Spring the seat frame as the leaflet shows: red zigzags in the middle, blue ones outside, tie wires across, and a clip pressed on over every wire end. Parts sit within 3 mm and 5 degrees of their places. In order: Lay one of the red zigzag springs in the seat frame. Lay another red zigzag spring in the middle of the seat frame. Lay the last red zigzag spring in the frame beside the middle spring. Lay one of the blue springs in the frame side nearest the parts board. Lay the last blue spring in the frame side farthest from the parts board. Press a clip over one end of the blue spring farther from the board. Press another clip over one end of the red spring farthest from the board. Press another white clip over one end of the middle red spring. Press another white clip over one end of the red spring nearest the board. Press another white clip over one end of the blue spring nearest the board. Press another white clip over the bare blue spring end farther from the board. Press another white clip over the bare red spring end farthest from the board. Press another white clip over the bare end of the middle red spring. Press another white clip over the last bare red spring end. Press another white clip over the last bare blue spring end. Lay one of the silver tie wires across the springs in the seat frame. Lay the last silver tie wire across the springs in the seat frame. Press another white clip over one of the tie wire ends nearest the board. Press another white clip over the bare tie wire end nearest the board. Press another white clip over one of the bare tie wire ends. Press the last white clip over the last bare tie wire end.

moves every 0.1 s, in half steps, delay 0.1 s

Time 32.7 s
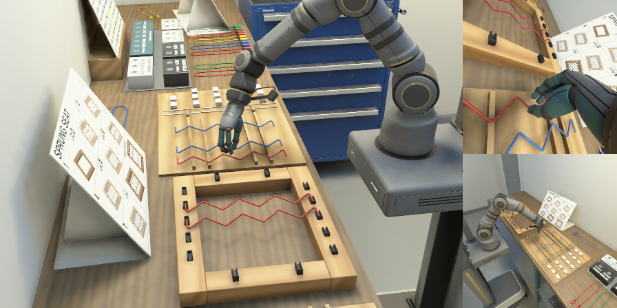C530 R490671550498600501443500418011t512528605i520551606m506552605e563577556

R499522498
R500524500
R501520502
R501516502
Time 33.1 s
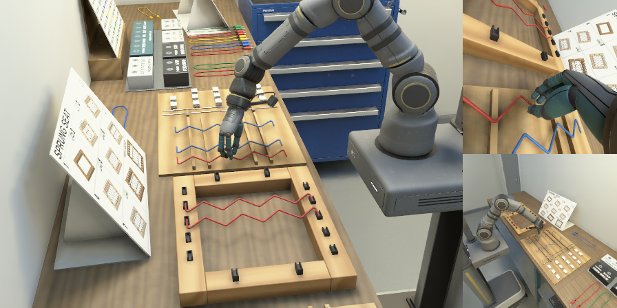C530 R490675550499600501443500418011t512528605i520551606m506552605e562579557

R500510500
hold
hold
hold
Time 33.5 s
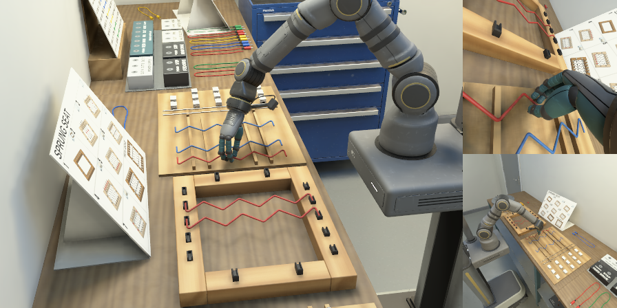C530 R490677550498600501443500418011t512528605i520551606m506552605e561580557

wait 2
Rt500506500i500494500m500494500
hold
Rt500506500i500493500
Rt500506499i500494499m500494499
Ri499497499m499498499
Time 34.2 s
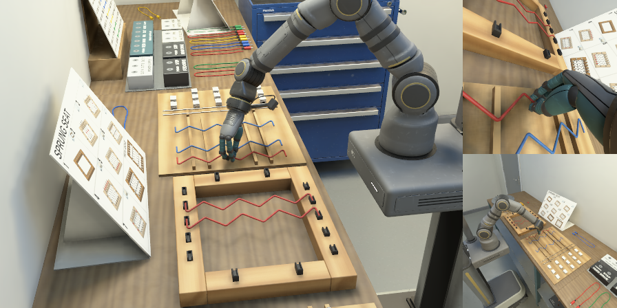C530 R490677550498600501443500418002t512532605i520546606m506547606e561580557

hold
Rt501504498i499499499
Rm500499499
hold
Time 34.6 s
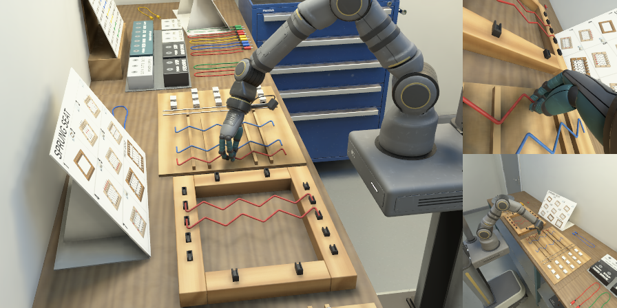C530 R490677550498600501443500418001t512533605i520545606m505546605e561580557

hold
hold
hold
R500496500
R500492500
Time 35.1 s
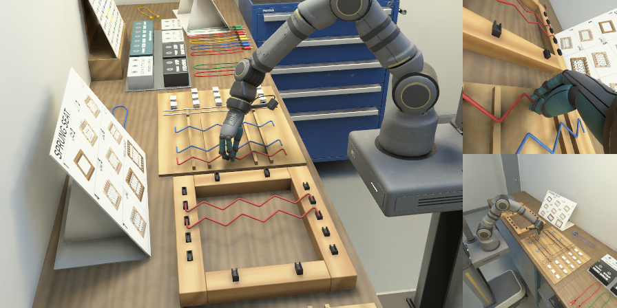C530 R490677550498600501443500418001t513533604i520546606m505546605e561580557

R500484500
R500476500
R502466495
R503458487
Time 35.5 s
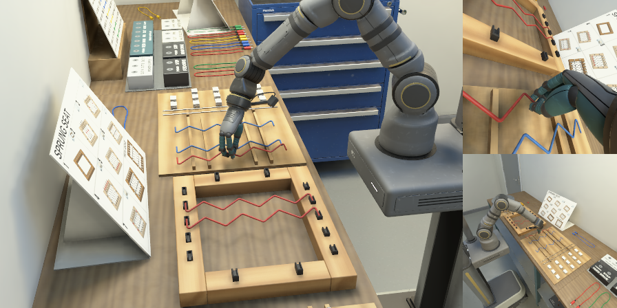C530 R490674550498600501443500418001t513533604i520546606m505546605e562579557

R504454476
R505452462
R509454446
R511458432
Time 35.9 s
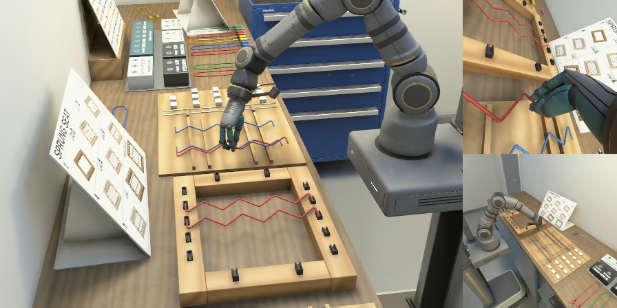C530 R491666545498600501443500418001t513533604i520546606m505546605e566575554

R512462416
R514468403
R516474389
R519480381
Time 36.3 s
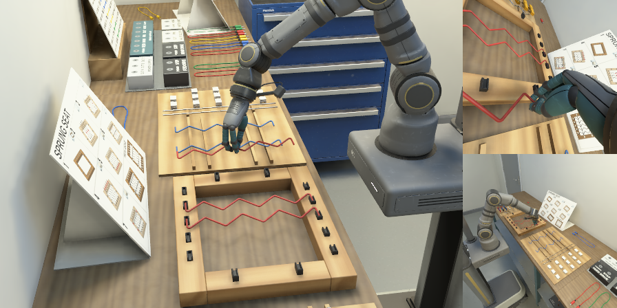C530 R494660530498600501443500418001t513533604i520546606m505546605e572572549

R520484374
R521488373
R520492371
R521496373t499503499i500498499
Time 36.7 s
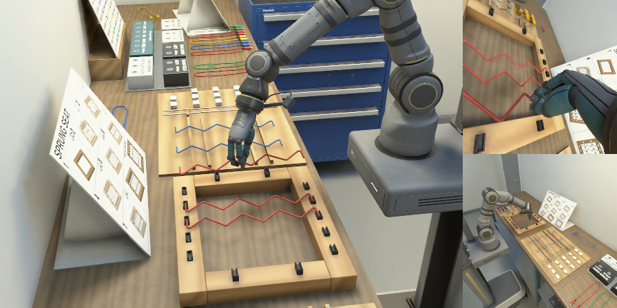C530 R497657508499600501443500418001t513533604i520546606m505546605e575570544

R520500374
R519504377
R517508382
R515512392
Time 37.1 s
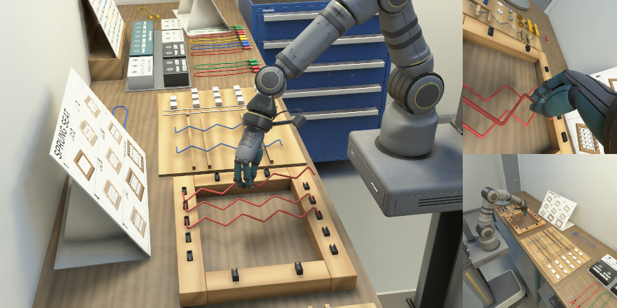C530 R501658486499600501443500418001t512533604i520545605m505547605e575571538

R514516408
R514518421
R511522441
R505524457
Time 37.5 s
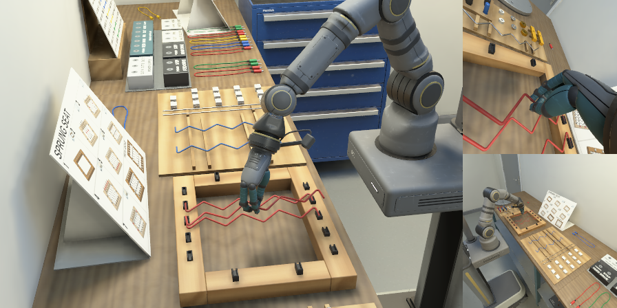C530 R503661470499600501443500418001t512533604i520545605m505547605e572573531

R504524476
R503518487
R501510497
Rt501503499
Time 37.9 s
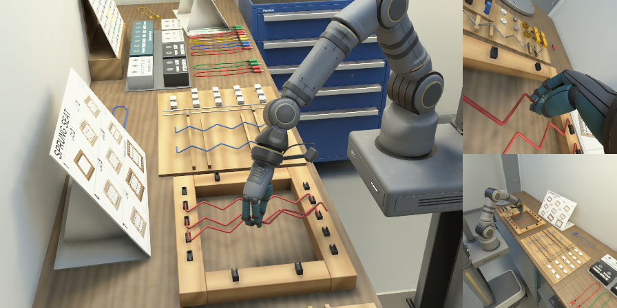C530 R504665465499600501443500418001t512533604i520545605m505547605e570575528

hold
hold
hold
R500502500
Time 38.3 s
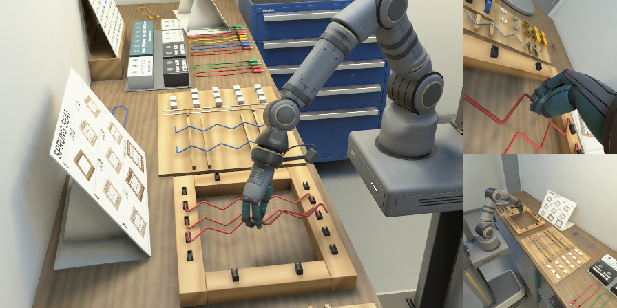C530 R504665466498600501443500418001t512533604i520545605m505547605e570576528

R500504500499500503500
R500508500500502504500
R501510502502504508500
R501512502501506511500
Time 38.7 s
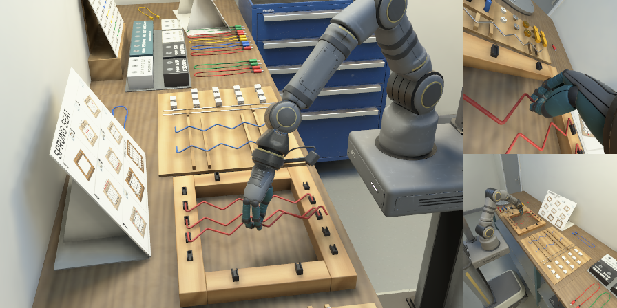C530 R504666465497600501443499418001t512533604i520545605m505547605e570576528

R503514501500506513500
R502516499499506512500
R501520502500504509500
R501520502
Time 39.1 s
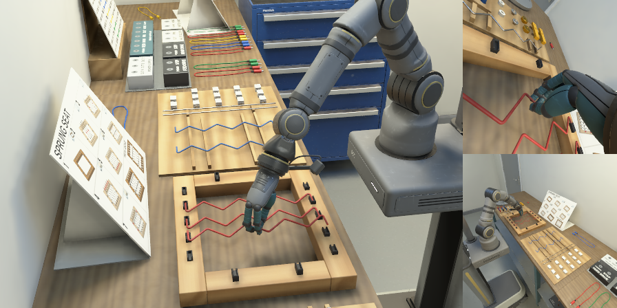C530 R504669465490599501440495420001t512533604i520545605m505547605e570576527

R499518503
R498514501
R500510500
R498504501500502500500
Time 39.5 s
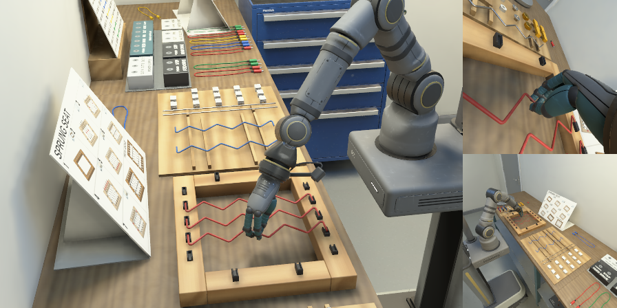C530 R504672465489599501440494420001t512533604i520545605m505547605e568577527

hold
hold
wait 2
R501500502t501502500i500499500
Rt499500500i499500500m500499500
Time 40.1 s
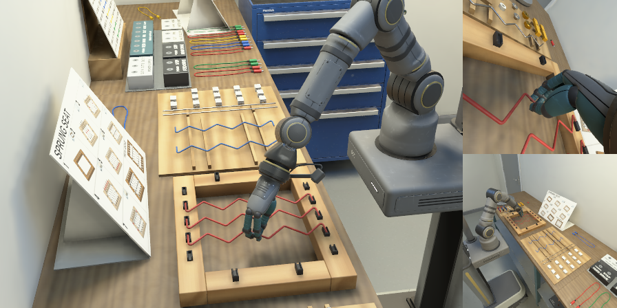C530 R504672465489599502439494421001t512533604i520545605m505546605e568577527

Rt500499500i500501500m500501500
Rt500498500i500502500m500502500
Rt500498500i500503500m500503500
Rt500497500i500503500m500504500
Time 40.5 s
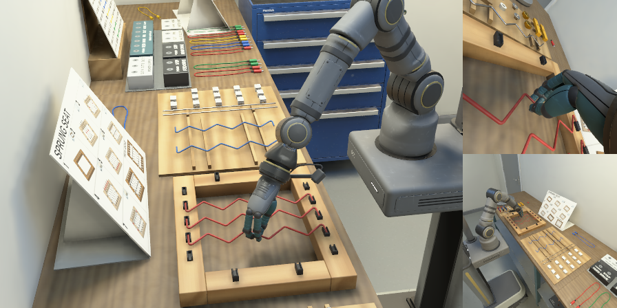C530 R504673465488599502439494421003t512531605i520546605m505547605e568577527

Ri500504500
Rt501498500
hold
Rt501499500
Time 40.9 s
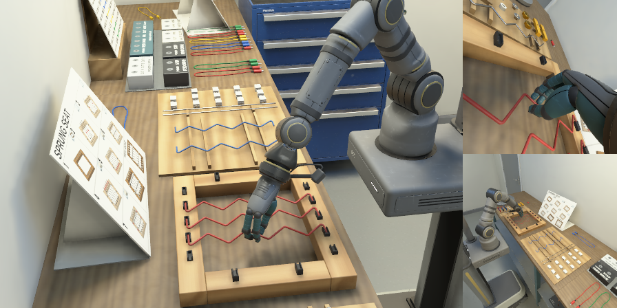C530 R504673465488599502439494421010t512528605i520550605m505551605e568577527

R499494503i500501500
R499488503
R500478504
R500470509
R497464526
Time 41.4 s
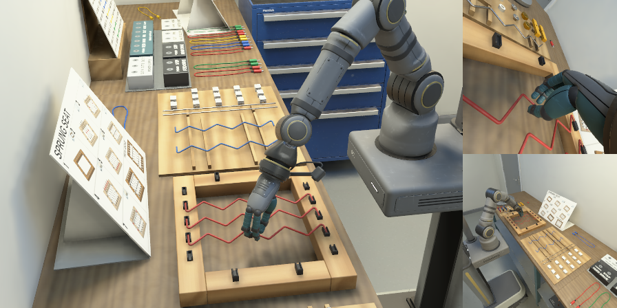C530 R504671465488599502439494421011t513528605i520551605m505551605e569576527

R491464549
R488470578
R484476602e513480558
R481480619501500497500
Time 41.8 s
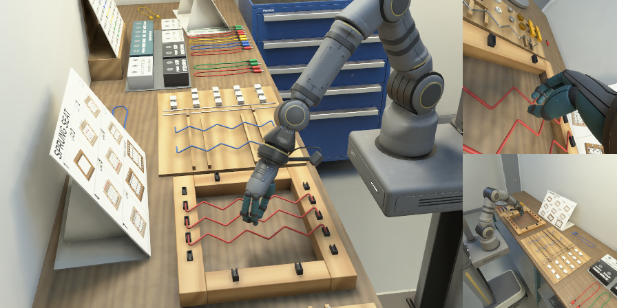C530 R503665472488599502439494421011t513528605i520551605m505551605e572573532

R480484629500498496500
R478488634
R477492637500498496500
R479494636500498496500
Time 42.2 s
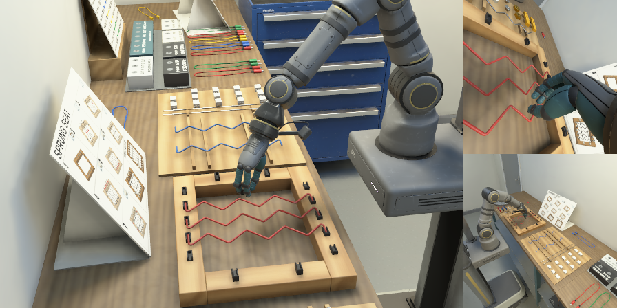C530 R500662493490599501439495421011t513528605i520551605m505551605e575570543

R480496638500498496500
R481496637500498496500
R481498637500498496500
R481500637500498496500
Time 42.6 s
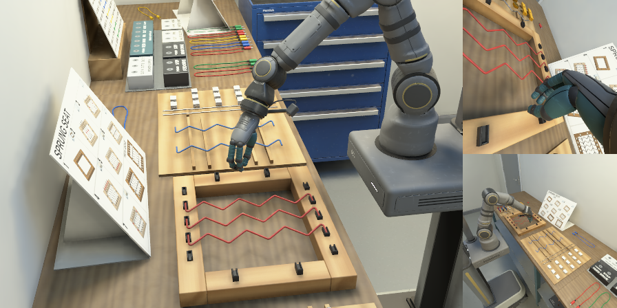C530 R496661517492600501440496420011t513528605i520551605m505551605e576570549

R480502635500498496500
R479502636500498496500
R479502636500498496500
R480506638
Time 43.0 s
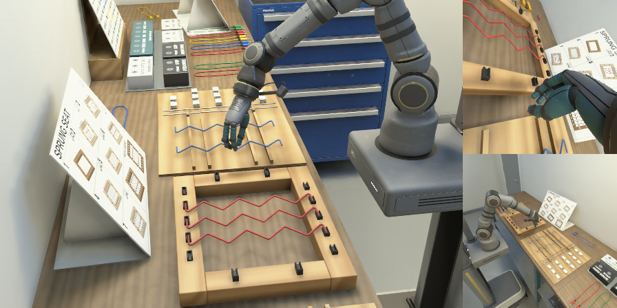C530 R493661540494600501441497419011t513528605i520551605m505551605e573572556

R479508636501498497500
R479512636501498497500
R480516633501498497500
R481520628501498497500
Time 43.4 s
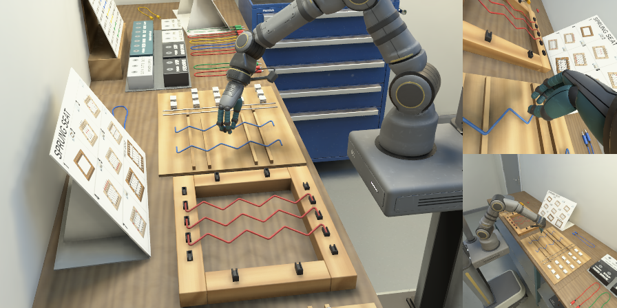C530 R489662564496600500443498418011t513528605i520551605m505551605e567577564

R483524618501500497500
R486528601501500497500
R488532580
R492532555
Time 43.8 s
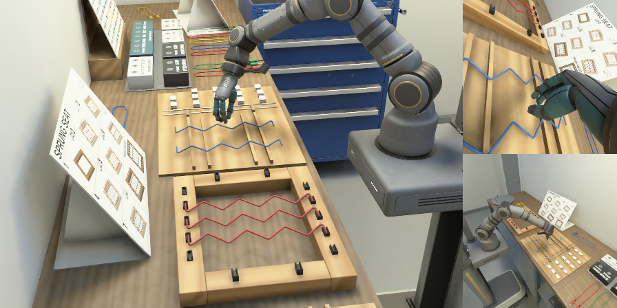C530 R486666585498600500443499418011t513528605i520551605m505551605e561586573

R496528533
R498518514
R500510504
hold
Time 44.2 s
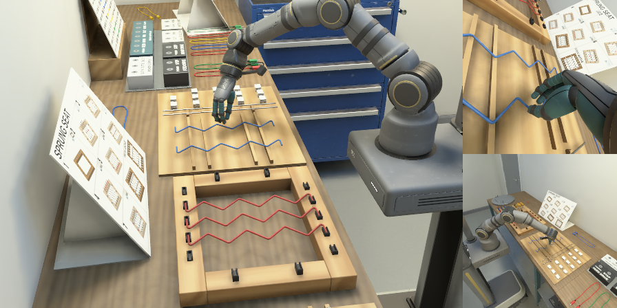C530 R485671592499600501443500418011t513528605i520551605m505551605e558592578

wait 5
R499498498
hold
R499500498
R499500498
hold
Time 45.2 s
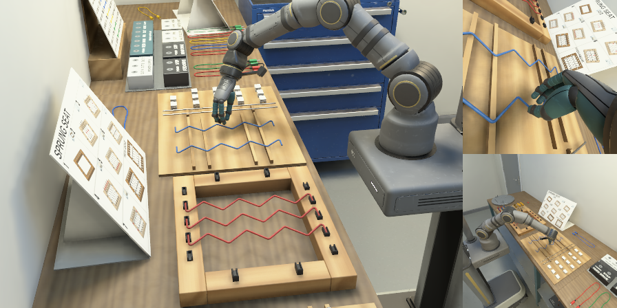C530 R485672592498600501443500418011t513528605i520551605m505551605e558592578

hold
R500502500
R498508501
R498514501
R497518499
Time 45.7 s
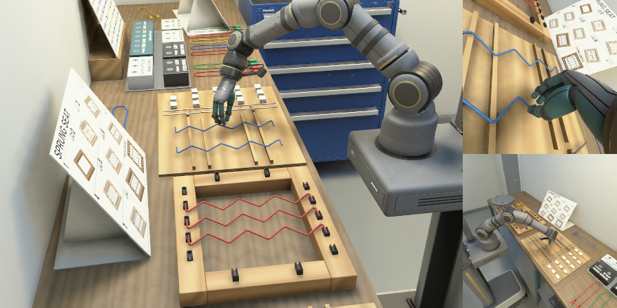C530 R485673592498600501443500418011t513528605i520551605m505551605e558592578

R499520498
R500518500
R500512500
R500508500
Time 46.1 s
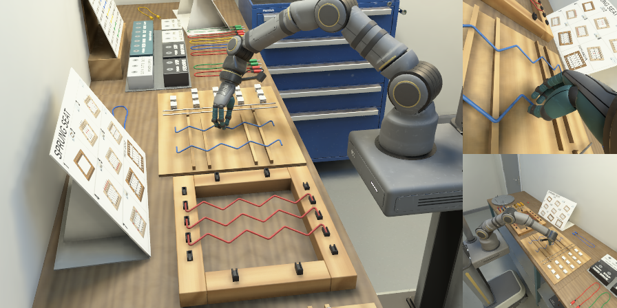C530 R485676592498600501443500418011t513528605i520551605m505551605e557593578

hold
hold
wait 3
Rt500505500i500495500m500495500
hold
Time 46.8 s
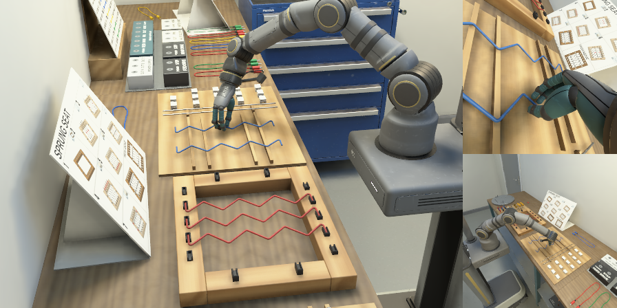C530 R485677592498600501443500418011t513528605i520551605m505551605e557594579

Rt500505500i500495500m500495500
Rt500505500i500494500m500494500
Ri500494500
Rt500503499i499498499m500498499
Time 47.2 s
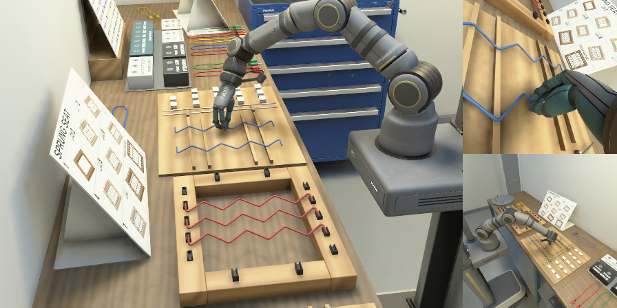C530 R485677592498600501443500418002t513532605i520547606m506546606e557594579

Ri499500498
hold
Rm500500499
hold
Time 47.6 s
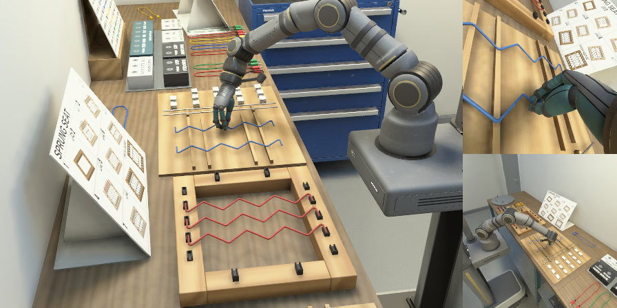C530 R485677592498600501443500418001t513532605i520545606m506546606e557594579

hold
hold
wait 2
R500496500
R499490498
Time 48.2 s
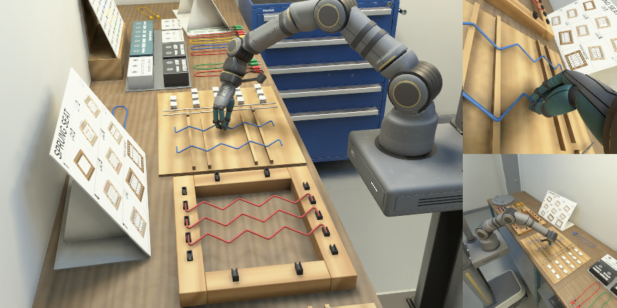C530 R485677592498600501443500418002t513532605i520547605m506546605e557594579

R499482498
R499474498
R499466494
R501460488
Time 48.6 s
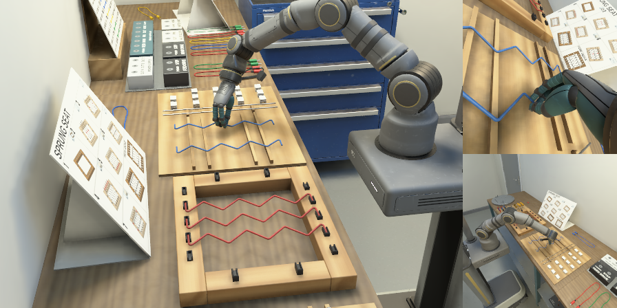C530 R485674592498600501443500418002t513532605i520546605m506546605e557593578

R504454473
R506452459
R507452443
R509456428
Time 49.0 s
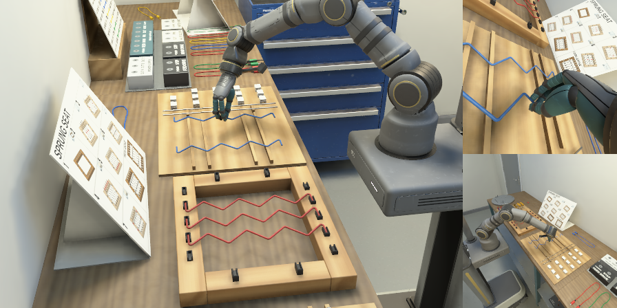C530 R485667588498600501443500418002t513532605i520546605m506546605e560588575

R512462413
R515468401
R519474390
R520478380
